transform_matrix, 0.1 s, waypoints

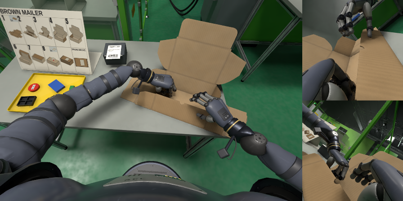R 401 -166 880, 55 42 -72, 57 44 69, 61, tips 15 9 124, 21 84 125, 4 85 125, -13 85 122, -27 83 111. L 502 -65 813, -3 -38 -92, 9 92 -38, 0, tips 21 -44 80, 17 -51 125, 6 -44 74, -10 -40 66, -22 -39 60. Camera 116 5 1375, 53 3 -85, 6 -100 0
right matrix: -0.612 0.572 0.546 0.401 0.791 0.444 0.421 -0.166 -0.002 0.690 -0.724 0.880; gripper: 0.061; thumb: 0.015 0.009 0.124; index: 0.021 0.084 0.125; middle: 0.004 0.085 0.125; ring: -0.013 0.085 0.122; little: -0.027 0.083 0.111
left matrix: -0.995 0.089 -0.033 0.502 0.095 0.919 -0.382 -0.065 -0.004 -0.383 -0.924 0.813; gripper: 0.000; thumb: 0.021 -0.044 0.080; index: 0.017 -0.051 0.125; middle: 0.006 -0.044 0.074; ring: -0.010 -0.040 0.066; little: -0.022 -0.039 0.060

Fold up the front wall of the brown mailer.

right matrix: -0.613 0.569 0.547 0.399 0.790 0.442 0.425 -0.167 0.000 0.693 -0.721 0.886; gripper: 0.062; thumb: 0.013 0.008 0.125; index: 0.021 0.085 0.126; ring: -0.013 0.086 0.122; little: -0.028 0.087 0.109
left matrix: -0.995 0.091 -0.038 0.500 0.098 0.923 -0.372 -0.066 0.001 -0.373 -0.928 0.803; thumb: 0.022 -0.045 0.081; index: 0.015 -0.057 0.126; middle: 0.006 -0.044 0.075; little: -0.022 -0.039 0.061
